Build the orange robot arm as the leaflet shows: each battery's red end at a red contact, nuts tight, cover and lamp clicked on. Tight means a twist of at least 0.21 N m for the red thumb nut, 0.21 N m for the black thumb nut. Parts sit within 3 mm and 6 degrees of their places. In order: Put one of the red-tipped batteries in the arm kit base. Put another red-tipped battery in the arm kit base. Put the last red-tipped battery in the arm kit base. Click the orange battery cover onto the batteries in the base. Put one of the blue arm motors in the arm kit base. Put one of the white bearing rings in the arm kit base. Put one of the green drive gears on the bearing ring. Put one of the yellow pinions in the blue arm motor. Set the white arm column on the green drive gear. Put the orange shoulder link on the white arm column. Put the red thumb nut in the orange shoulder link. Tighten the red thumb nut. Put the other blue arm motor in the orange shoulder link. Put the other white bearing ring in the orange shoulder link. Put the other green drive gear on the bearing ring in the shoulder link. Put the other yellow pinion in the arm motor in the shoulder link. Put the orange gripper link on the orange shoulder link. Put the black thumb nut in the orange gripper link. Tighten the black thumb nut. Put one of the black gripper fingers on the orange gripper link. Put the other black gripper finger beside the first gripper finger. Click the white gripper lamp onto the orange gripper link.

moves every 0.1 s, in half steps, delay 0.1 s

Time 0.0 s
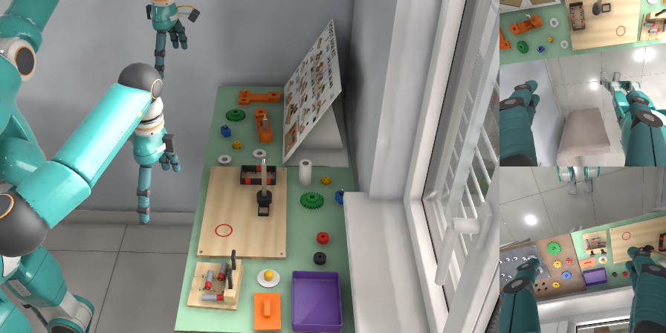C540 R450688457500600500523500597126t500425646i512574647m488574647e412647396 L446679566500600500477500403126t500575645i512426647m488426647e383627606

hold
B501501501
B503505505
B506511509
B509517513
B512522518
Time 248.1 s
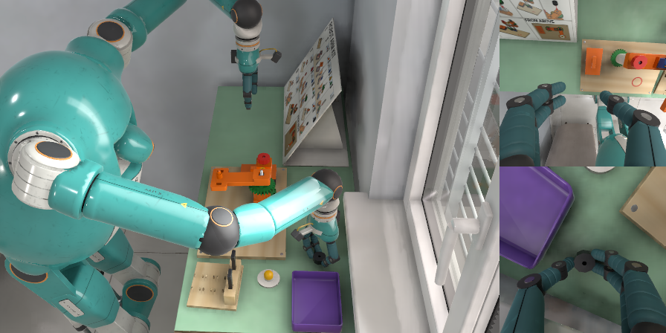C540 R535773487500600500445500583022t500481644i512520646m488520646e478699440 L493712573500600500494500400050t500534645i512467646m488467646e453658636

Rt500526487m500478491
Ri500479492
Rt500525488
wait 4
R500484500m500479492
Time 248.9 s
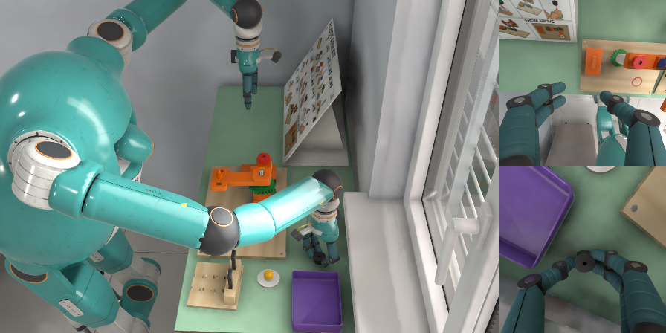C540 R535773487500600500445500583021t500481644i512520646m488519646e478699440 L493712573500600500494500400050t500534645i512467646m488467646e453658636

R500464500
R502434500e510462483
R500414500500498500500e512452481
R498398498500492500500e510448479
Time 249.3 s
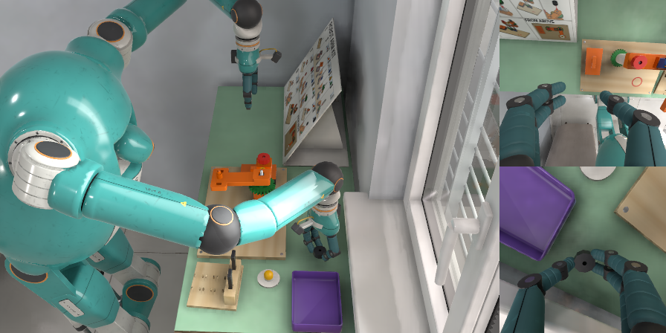C540 R535765487500600500445500583021t500481644i512520646m488520646e479695438 L493712573500600500494500400050t500534645i512467646m488467646e453658636

R498394500500484502500e508446483
R496392504500462502500
R487394509502442502500
R469404523502426502500
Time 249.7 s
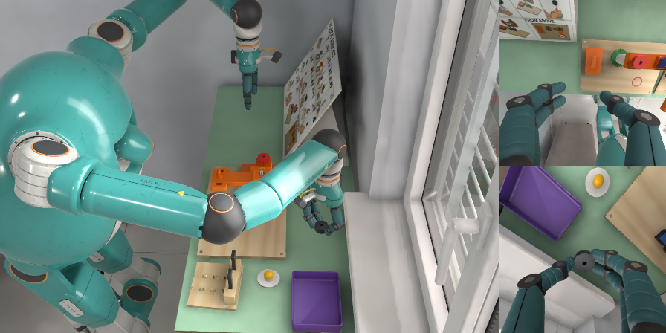C540 R534742487500600500433500574021t500481644i512520646m488520646e481684434 L493712573500600500494500400050t500534645i512467646m488467646e453658636

R450420537502418502500
R437440548500416502500
R430454553500416502500t500524489
R424460556502416504500e502478514
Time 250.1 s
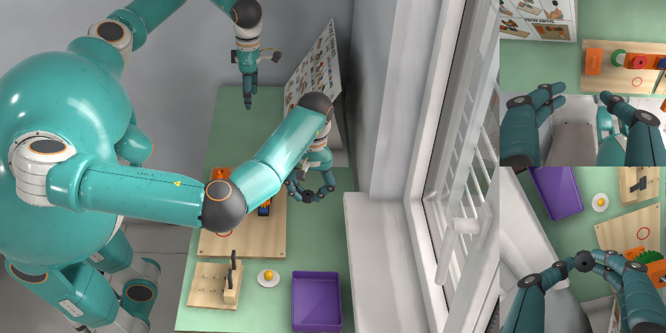C540 R525725494499600501403499525021t500481644i512520646m488520646e482676433 L493712573500600500494500400050t500534645i512467646m488467646e453658636

R422460554502422504500e504476519
R428466551500436502500
R439478546500454502500e505478525
R454490537500472502500e504472519
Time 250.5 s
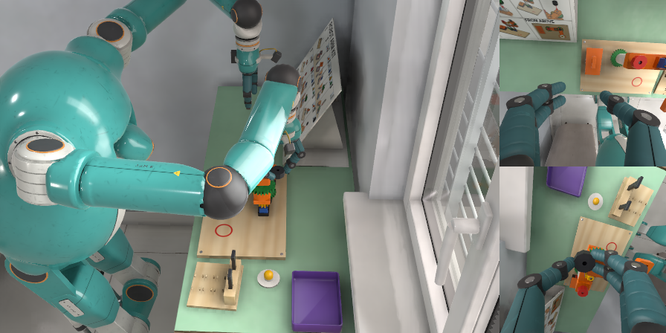C540 R508717505497600500405497469021t500481644i512520646m488519646e483671437 L493712573500600500494500400050t500534645i512467646m488467646e453658636

R469504525500484502500e501484510
R483508510
hold
hold
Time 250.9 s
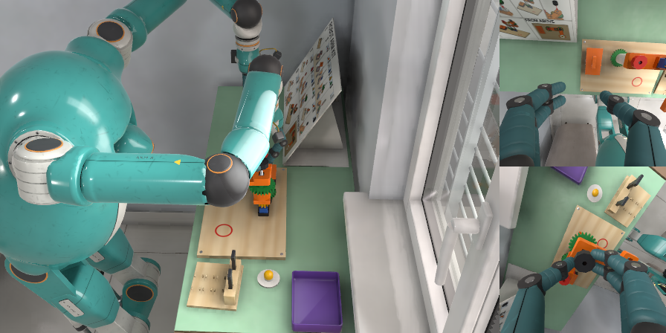C540 R501716511497600499411497455021t500481644i512520646m488519646e483668440 L493712573500600500494500400050t500534645i512467646m488467646e453658636

hold
hold
R500508500
R500516500498500500500
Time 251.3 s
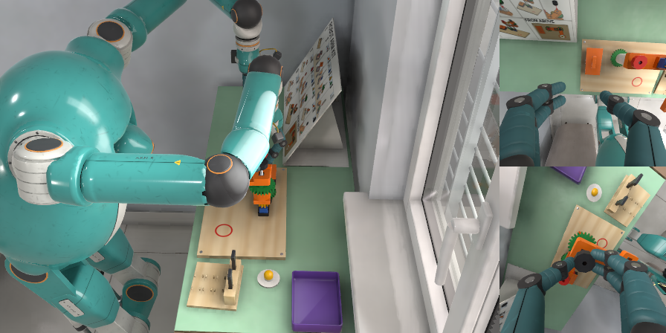C540 R501716511496600499411496455021t500481644i512520646m488519646e483668440 L493712573500600500494500400050t500534645i512467646m488467646e453658636

R500518500
R502516500
R500512500
R500506500
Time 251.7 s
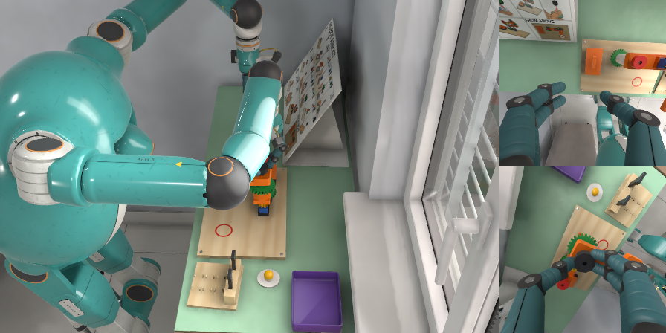C540 R501720511496600498411496455021t500481644i512520646m488519646e483670440 L493712573500600500494500400050t500534645i512467646m488467646e453658636

R500502500
hold
hold
hold
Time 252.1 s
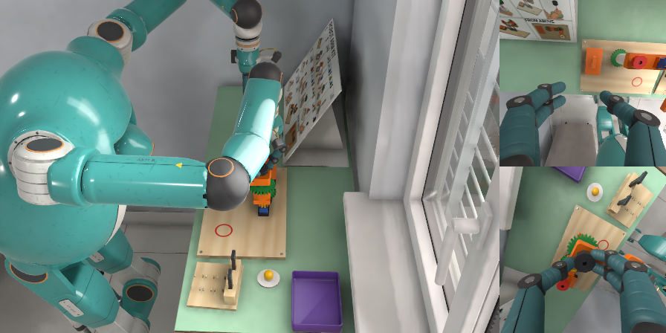C540 R501720511496600498411496455021t500481644i512520646m488520646e483670440 L493712573500600500494500400050t500534645i512467646m488467646e453658636

R500500498500518498500
R500500498500542498500
R500500496500574500500
R498500496500598502500
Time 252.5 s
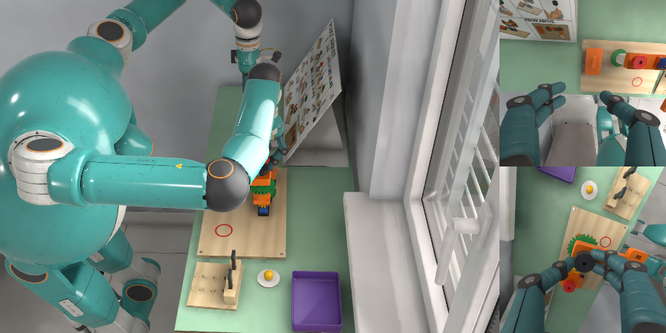C540 R501720511497600499403497476021t500481644i512519646m488520646e483670440 L493712573500600500494500400050t500534645i512467646m488467646e453658636

R498500496500610500500e499496490 L500500500
R498500496500612500500
R496498496500612500500
R496500498500612500500
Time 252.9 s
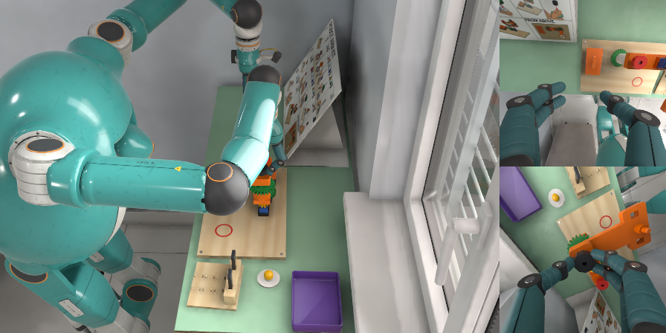C540 R501720510497600502416497554021t500481644i512519646m488520646e483670438 L493712573500600500494500400050t500534645i512467646m488467646e453658636

R496500498500614500500
R496498498502614500500t500523489i500480492m500480492e497494492
R496498498502614500500
R496500500500614502500
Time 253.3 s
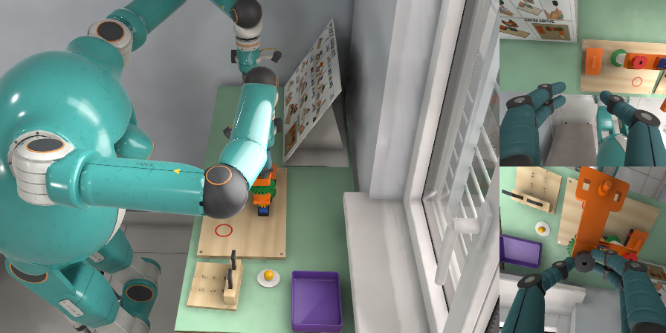C540 R500720510500600504484496599021t500481644i512519646m488520646e482671436 L493712573500600500494500400050t500534645i512467646m488467646e453658636

R496500500500612502500
R496498500500614500500e502494500
R496500502500614500500
R496500502500612500500
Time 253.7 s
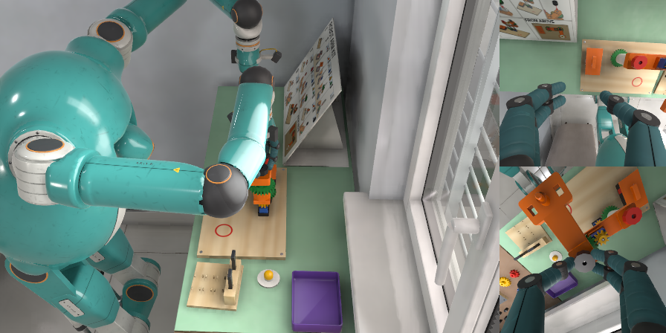C540 R500721510503600503563496577021t500481644i512520646m488520646e482670436 L493712573500600500494500400050t500534645i512467646m488467646e453658636

R498500504500614500500
R498500504500612500500e501494510
R500500504500614500500
R500500504500614500500
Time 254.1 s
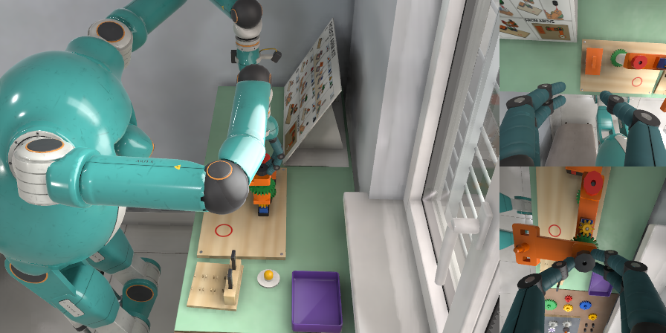C540 R499721511504600500600496504021t500481644i512520646m488520646e483669437 L493712573500600500494500400050t500534645i512467646m488467646e453658636

R500500502500612500500
R502500502500614498500e501496508
R502500502500614498500
R502500502500610500500
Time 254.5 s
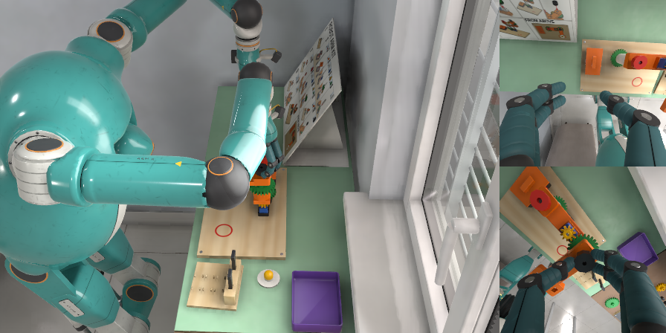C540 R500721511503600497569496428021t500481644i512519646m488520646e483669440 L493712573500600500494500400050t500534645i512467646m488467646e453658636

R502500500500592500500
R502500500500570500500
R502500500500538500500
R500500500500512500500
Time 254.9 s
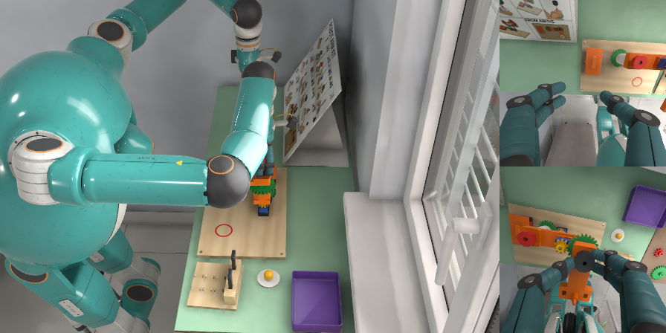C540 R500721511501600496515496401021t500481644i512519646m488520646e483670441 L493712573500600500494500400050t500534645i512467646m488467646e453658636

hold
hold
R500500498504500500500t500512496i500489497m500489497e499496488
R500500496508498501500t500501500i500499500m500499500
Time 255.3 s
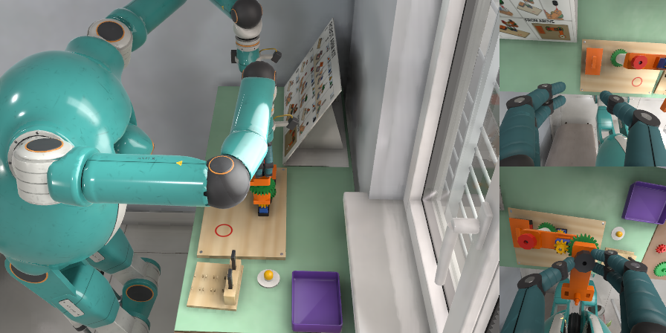C540 R500721511500600496513496401021t500481644i512520646m488520646e483670441 L493712573500600500494500400050t500534645i512467646m488467646e453658636

R498500496506486501500t500499500i500502500m500501500
R498500498502468500500t500498500i500503500m500503500
R498502498500436500500t500498499i500504500m500504500
R498500498500406500500t500495499i500506500m500506500
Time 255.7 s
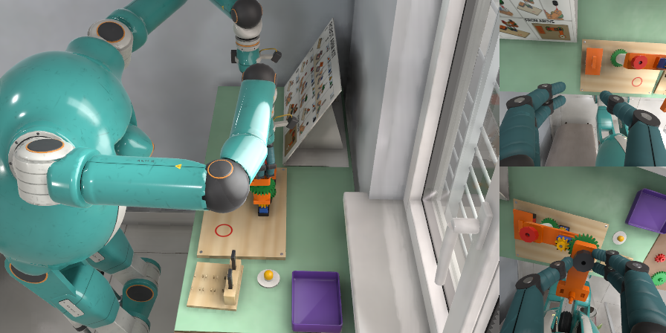C540 R500721511500600500530500405027t500477645i512522646m488521646e483670439 L493712573500600500494500400050t500534645i512467646m488467646e453658636

R500500498500390500500t500494500m500505500
R500500500500388500500e498496500
R500500500500388500500t500498501
R500498500500388500500
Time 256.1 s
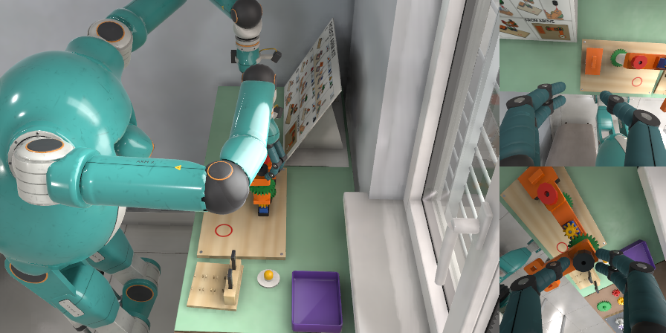C540 R500721511500600500589500455038t500472645i512527646m488527646e483670438 L493712573500600500494500400050t500534645i512467646m488467646e453658636

R500502498500388500500
R500500500500388500500
R500500500500388500500
R500500500500388500500e500496500
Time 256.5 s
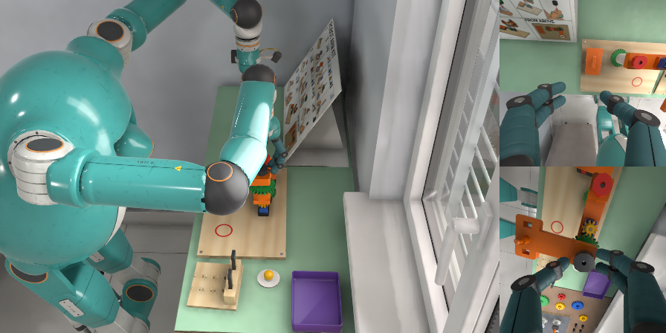C540 R500721511500600500593500537038t500472645i512527646m488527646e483671438 L493712573500600500494500400050t500534645i512467646m488467646e453658636

R502500498500388500500
R502500498500390500500
R502500500500388500500
R500500502500388500500
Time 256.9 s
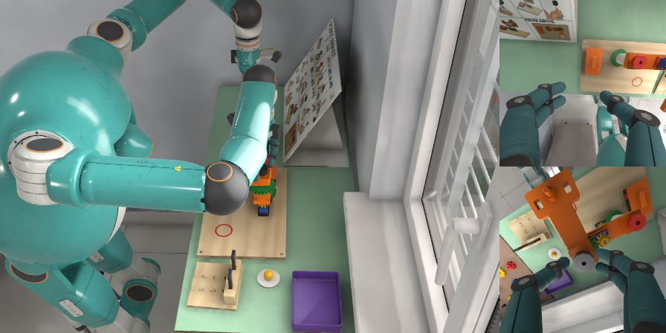C540 R500721510500600500535500594038t500472645i512527646m488527646e483671438 L493712573500600500494500400050t500534645i512467646m488467646e453658636

R500500500500388500500e502494500
R500500500500390500500
R502498500500390500500
R502498502500388498500
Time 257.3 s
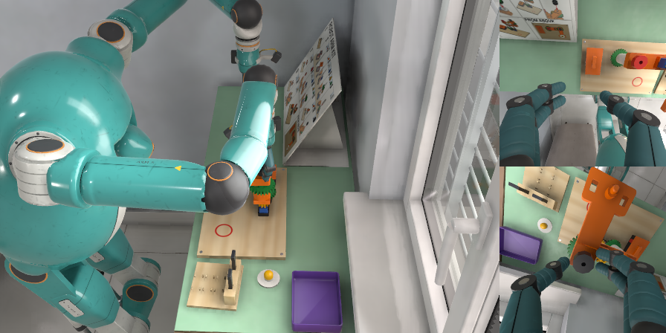C540 R500721510500600500455500589038t500472645i512527646m488527646e483670438 L493712573500600500494500400050t500534645i512467646m488467646e453658636

R502502500500386498500
R500502500500388500500
R500500502498388500500e500494502
R500498502498388500500
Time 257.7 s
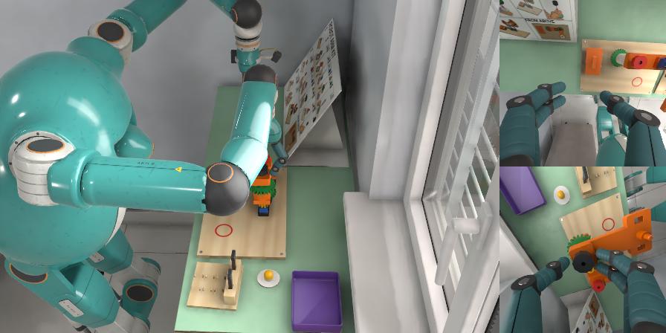C540 R500721511500600500403500526038t500472645i512527646m488527646e483671438 L493712573500600500494500400050t500534645i512467646m488467646e453658636

R500498502500388500500
R500502500500388500500
R500500500500388500500
R500500502500392500500e500496500
